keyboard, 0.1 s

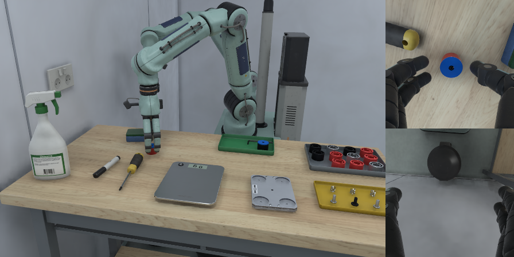R -211 425 1634, 0 100 0, -21 0 -98, 152, tips 0 -92 177, 15 90 178, -15 90 178. L -147 452 1054, 0 100 0, -22 0 98, 66, tips 0 45 176, 15 -43 178, -15 -43 178. Camera 496, 0 36 93, 100 0 0

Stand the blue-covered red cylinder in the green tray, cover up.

L> f5
